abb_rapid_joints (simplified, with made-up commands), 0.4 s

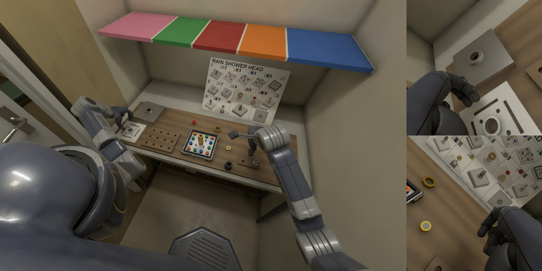R joints 6 33 -44 95 6 -85 28, 513 -5 142, 1 -1 -100, 97 24 0, 32, tips 16 14 108, 16 79 109, 6 44 74, -10 40 66, -21 39 60. L joints 48 42 19 58 19 -79 -59, 451 610 76, 0 0 -100, -99 -11 0, 52, tips 15 -13 124, 23 -80 125, 6 -81 125, -10 -40 67, -21 -39 60. Torso joints 656. Camera 102 31 689, 56 23 -80, 39 -92 0
T_ROB_R: MoveAbsJ [5.7,32.9,-44.5,94.7,6.2,-84.6,27.8], v10, fine, tool0;
T_ROB_R: g_MoveTo 32.3;
T_ROB_R: Set_thumb [15.5,14.2,108.2];
T_ROB_R: Set_index [15.8,79.4,109.3];
T_ROB_R: Set_middle [6.4,43.7,74.4];
T_ROB_R: Set_ring [-9.7,40.2,65.8];
T_ROB_R: Set_little [-21.1,39.1,59.5];
T_ROB_L: MoveAbsJ [47.8,42.2,19.4,58.2,18.6,-78.8,-58.9], v10, fine, tool0;
T_ROB_L: g_MoveTo 52.2;
T_ROB_L: Set_thumb [14.8,-13.2,124.4];
T_ROB_L: Set_index [23.4,-80.4,125.3];
T_ROB_L: Set_middle [6.3,-80.5,125.3];
T_ROB_L: Set_ring [-9.8,-40.2,66.5];
T_ROB_L: Set_little [-20.6,-38.8,59.7];
Set_torso [655.7];

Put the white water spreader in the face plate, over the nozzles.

T_ROB_R: MoveAbsJ [9.2,32.3,-43.2,95.4,8.4,-84.1,23.2], v80, fine, tool0;
T_ROB_R: g_MoveTo 32.1;
T_ROB_R: Set_thumb [15.4,14.0,108.2];
T_ROB_R: Set_index [15.8,79.6,109.3];
T_ROB_R: Set_middle [6.3,43.4,73.7];
T_ROB_R: Set_ring [-9.7,40.2,65.4];
T_ROB_R: Set_little [-21.0,39.2,59.7];
T_ROB_L: MoveAbsJ [48.0,42.0,19.5,57.1,18.7,-77.6,-59.7], v20, fine, tool0;
T_ROB_L: g_MoveTo 52.5;
T_ROB_L: Set_thumb [14.9,-13.0,124.4];
T_ROB_L: Set_index [23.4,-79.8,125.4];
T_ROB_L: Set_middle [6.4,-81.0,125.3];
T_ROB_L: Set_ring [-9.8,-40.2,66.7];
T_ROB_L: Set_little [-21.2,-38.9,59.2];
